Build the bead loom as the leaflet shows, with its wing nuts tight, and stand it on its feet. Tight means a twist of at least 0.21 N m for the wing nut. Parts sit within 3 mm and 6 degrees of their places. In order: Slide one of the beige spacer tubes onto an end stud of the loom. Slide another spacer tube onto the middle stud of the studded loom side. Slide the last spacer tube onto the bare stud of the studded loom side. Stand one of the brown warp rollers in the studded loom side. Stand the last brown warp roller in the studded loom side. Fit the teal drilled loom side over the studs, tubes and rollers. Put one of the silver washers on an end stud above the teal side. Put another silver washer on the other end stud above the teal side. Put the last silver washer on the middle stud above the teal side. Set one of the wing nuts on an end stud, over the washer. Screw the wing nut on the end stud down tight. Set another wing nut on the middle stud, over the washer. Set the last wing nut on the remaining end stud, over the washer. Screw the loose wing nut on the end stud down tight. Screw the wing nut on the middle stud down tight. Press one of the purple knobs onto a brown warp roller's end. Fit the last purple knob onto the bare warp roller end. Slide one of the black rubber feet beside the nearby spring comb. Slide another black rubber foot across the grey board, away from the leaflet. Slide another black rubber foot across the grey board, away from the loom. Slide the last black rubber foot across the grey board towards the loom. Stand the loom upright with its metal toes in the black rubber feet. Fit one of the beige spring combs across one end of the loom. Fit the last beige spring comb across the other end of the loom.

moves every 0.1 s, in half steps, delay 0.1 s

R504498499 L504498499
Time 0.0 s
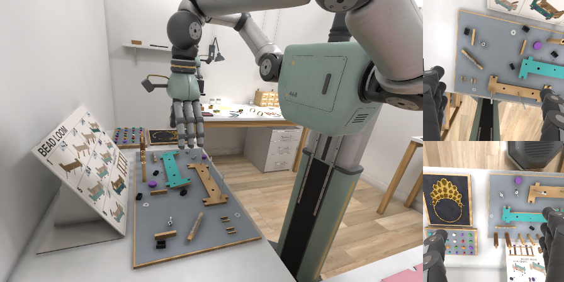C522 R478525494499600501544501410126t500425645i523574647m500574647r477574647e535446541 L484541378499600500458500591126t500576645i523426647m500426647r477426647e549461343

L509502496502496500500
L517506492504488499500e507502484
L527512484506480499500e514500470
L537516480507474496500e522500458
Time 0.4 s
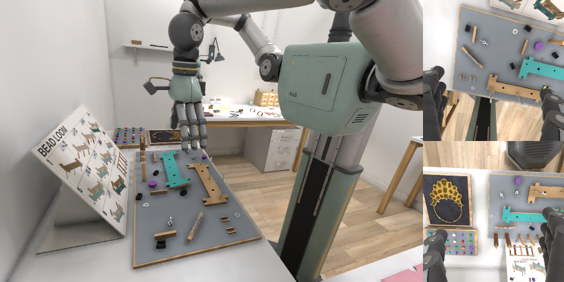C522 R478525494500600500544501410126t500425645i523574647m500574647r477574647e535446541 L486542377500600502453499588126t500576645i523426647m500426647r477426647e550461341

L542520476509468496500e526500451
L543522474511464495500e532496450
L543522474511466495500e536496451
L544522476511466495500e537500453
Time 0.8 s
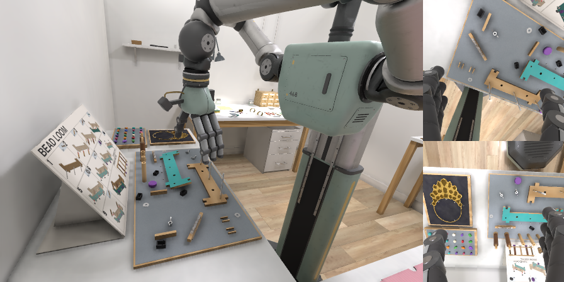C522 R478525494500600500544501410126t500425645i523574647m500574647r477574647e535445541 L494547372502600509433495574126t500576645i523426647m500426647r477426647e556461330

L544522476511466495500e536510449
L545520474509466496500
L547522473511466495500
L545524474511466495500
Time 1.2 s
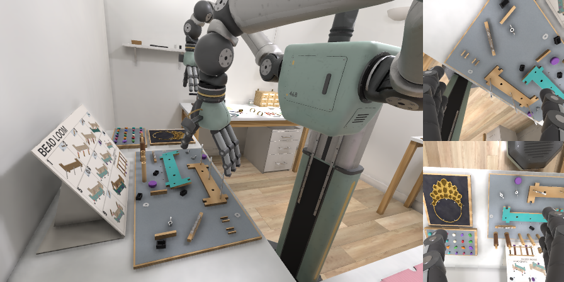C522 R478525494500600500544501410126t500425645i523574647m500574647r477574647e535446541 L505553366501598518414492551126t500576645i523426647m500426647r477426647e567464315

L545524474511464495500
L546522476509464496500
L546520476509466496500
L545520474511466495500
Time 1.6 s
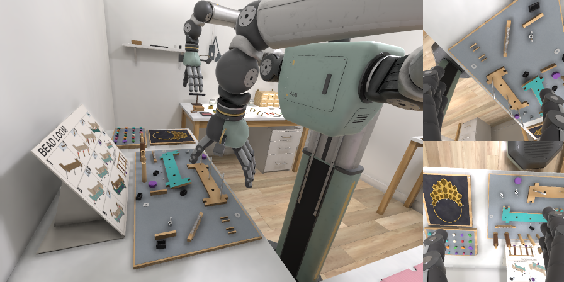C522 R478525494500600500544501410126t500425645i523574647m500574647r477574647e535446541 L514558361498597526404492525126t500576645i523426647m500426647r477426647e578471304

L545522474511466495500
L544522476511466495500
L544522476509466496500
L543522474509466496500
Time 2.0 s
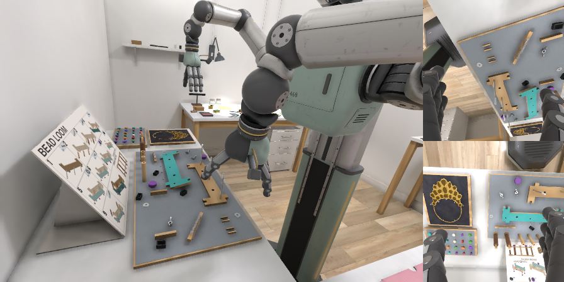C522 R478525494500600500544501410126t500425645i523574647m500574647r477574647e535446541 L523563356494594532400494498126t500576645i523426647m500426647r477426647e591479295

L544522476509468496500
L544522478511468495500
L538520479509472496500
L530514485508478498500
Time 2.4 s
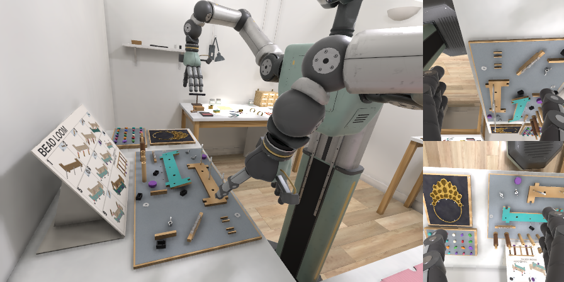C522 R478525494500600500544501410126t500425645i523574647m500574647r477574647e535446541 L532568351488592537403498475126t500576645i523426647m500426647r477426647e605486290

L517506492504486499500
hold
L502498500
hold
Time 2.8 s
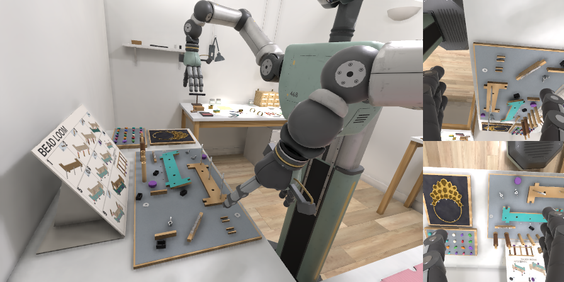C522 R478525494500600501544501410126t500425645i523574647m500574647r477574647e535446541 L534569350486591538405499469126t500576645i523426647m500426647r477426647e609487289

hold
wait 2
L504498499
hold
hold
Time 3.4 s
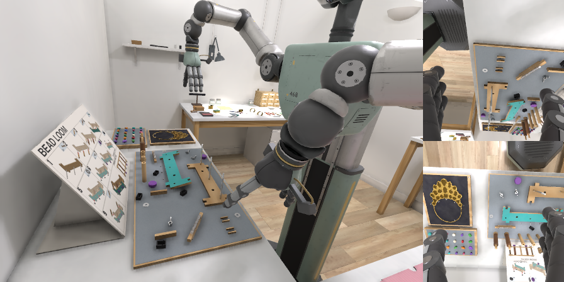C522 R478525494500600501544501410126t500425645i523574647m500574647r477574647e535446541 L534569350487591538405499469126t500576645i523426647m500426647r477426647e609487289

hold
Ri500503499r500503499
Ri500511495r500511495
Ri500517491r500517491
Ri500521487r500521487
Ri500517489r500517489
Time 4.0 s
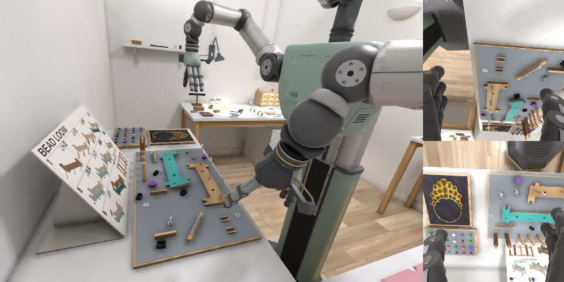C522 R478525494500600501544501410126t500425645i523589639m500574647r477589639e535446541 L534569350487591538405499469126t500576645i523426647m500426647r477426647e609487289

Ri500511492r500511492
Ri500507494r500507494
hold
hold
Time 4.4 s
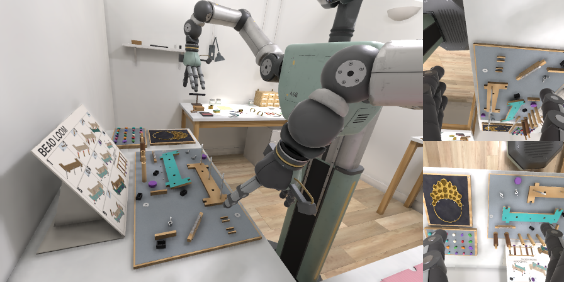C522 R478525494500600501544501410126t500424645i523601630m500574647r477601630e535446541 L534569350487591538405499469126t500576645i523426647m500426647r477426647e609487289

hold
R502500502498502500500
R501502506496504501500
R500504510494506499500
R499508513491508498500
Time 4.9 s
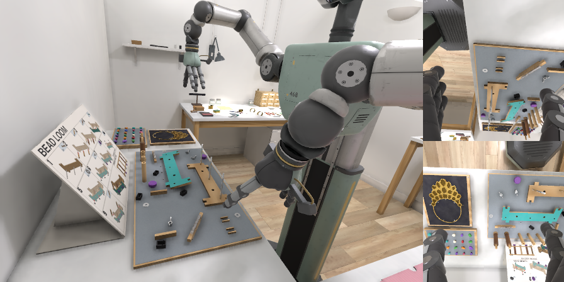C522 R478525495499600499542499409126t500424645i523602629m500574647r477602629e535448543 L534569350487591538405499469126t500576645i523426647m500426647r477426647e609487289

R499512515489512498500e506520517
R499516515487514499500e507526523
R499520515485514497500e506534525
R499526513483516496500
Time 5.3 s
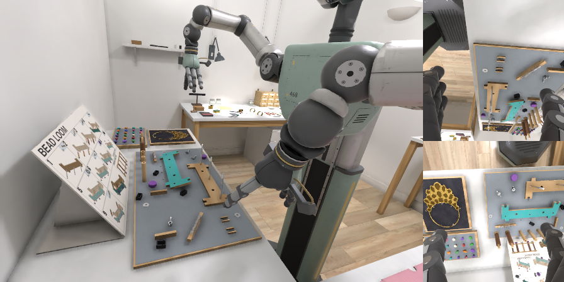C522 R477529497501599490534490406126t500424645i523602629m500574647r477602629e537454549 L534569350487591538405499469126t500576645i523426647m500426647r477426647e609487289

R496530511483516496500
R495534507480516494500
R498540498478516493500
R497546488477516491500
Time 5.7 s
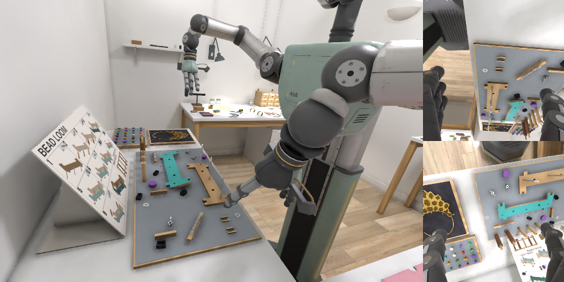C522 R476536499503597475521475406126t500424645i523602629m500574647r477602629e537467555 L534569350487591538405499469126t500576645i523426647m500426647r477426647e609487289

R496550480477514489500e485570518
R496552470477512489500e478580513
R496554456477510487500e473584506
R496554444477506487500e467582497
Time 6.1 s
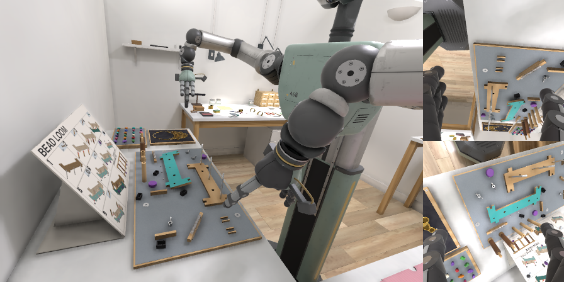C522 R475547493508590458509457410126t500424645i523602629m500574647r477602629e534483558 L534569350487591538405499469126t500576645i523426647m500426647r477426647e609487289

R498552433479504486500e459582489 L504498499
R497548419481500486500e450576478
R498546408482496485500e442570468
R501542403486494485500e438562458
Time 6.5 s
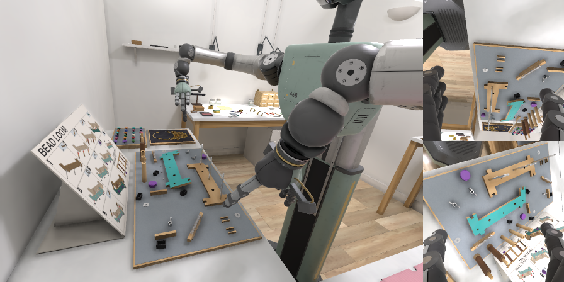C522 R474559477517581444502443418126t500424645i523602629m500574647r477602629e523499554 L534568350487592538405499469126t500576645i523426647m500426647r477426647e609487289

R504534395489492486500e434550449
R505526392494488489500e431538439
R509524392498486492500e430526431
R509518394503484495500e430514423
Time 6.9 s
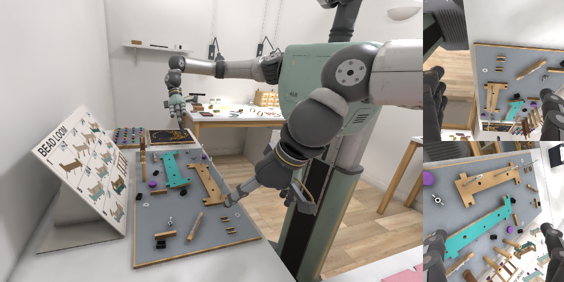C522 R474566454530575441502437422126t500424645i523602629m500574647r477602629e509508541 L534569350487592538405499469126t500576645i523426647m500426647r477426647e609487289

R511512401505484497500e433500420
R511508410508484500500e437486420
R509506418513484503500e443474416
R505502427516486507500e447464415
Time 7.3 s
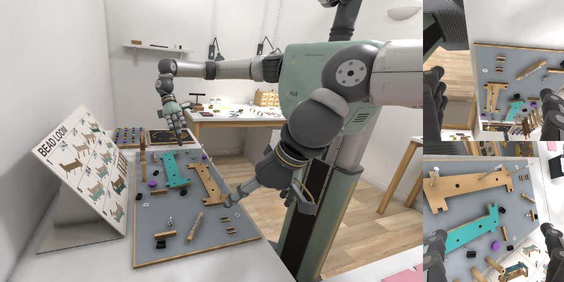C522 R476569436537576447509440420126t500424645i523602629m500574647r477602629e498507529 L534569350487592538405499469126t500576645i523426647m500426647r477426647e609487289

R499500439518488508500e457456415
R495498450519488512500e462448418
R489496461520490516500e471442424
R481490471522490518500e479438425 Le496508501
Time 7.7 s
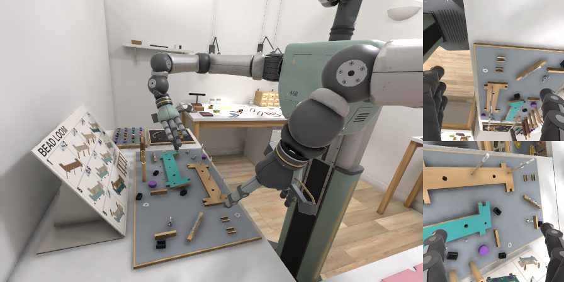C522 R475570422538585462521452414126t500424645i523602629m500574647r477602629e489497511 L534569350487591538405499469126t500576645i523426647m500426647r477426647e609486289

R475488481522492518500e486438427
R471484488521496520500e494440436
R467476491519498522500e499436441
R467478499519498520500e502442444
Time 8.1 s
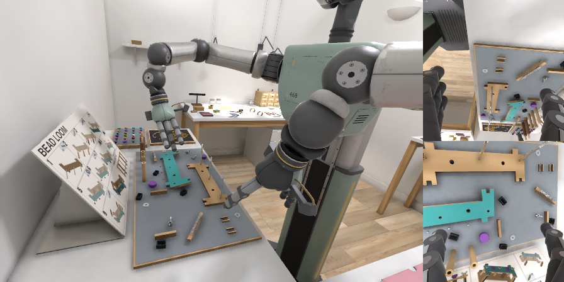C522 R469567417525595480532472409126t500424645i523602629m500574647r477602629e486481494 L534568350486591538405499469126t500576645i523426647m500426647r477426647e609487289

R462476504519500520500e507448449
R460474507517502521500e509452455
R465474510514502519500e510458463
R467472509512502518500e511462467
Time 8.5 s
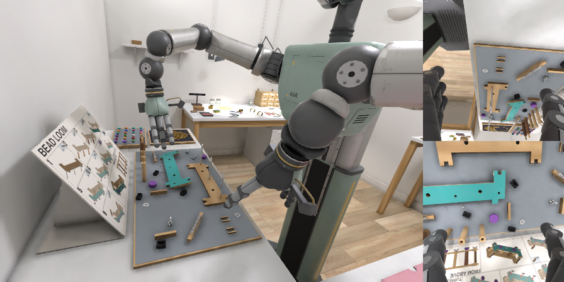C522 R460562418511599493534490407126t500424645i523602629m500574647r477602629e488470485 L534569350487591538405499469126t500576645i523426647m500426647r477426647e609488289

R474476510509502514500e510470471
R479480509508502510500e507476478
R485486507506502509500e504486481
R491490504e503492487
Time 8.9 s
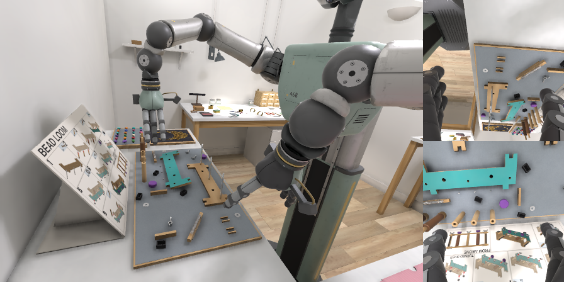C522 R454558420502600499533499406126t500424645i523602629m500574647r477602629e489465482 L534568350487591538405499469126t500576645i523426647m500426647r477426647e609488289

hold
hold
hold
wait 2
R503498505
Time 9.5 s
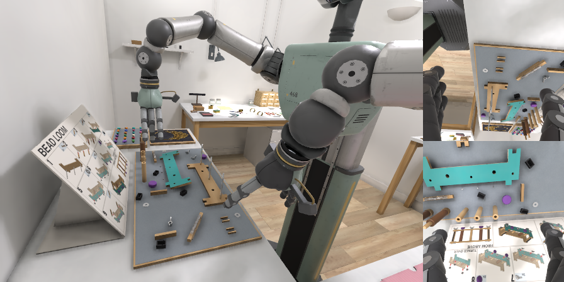C522 R453557420500600500533501406126t500424645i523602629m500574647r477602629e490464481 L534569350487591538405499469126t500576645i523426647m500426647r477426647e609488289

hold
hold
R502498502
hold
Rt500501500m500499500
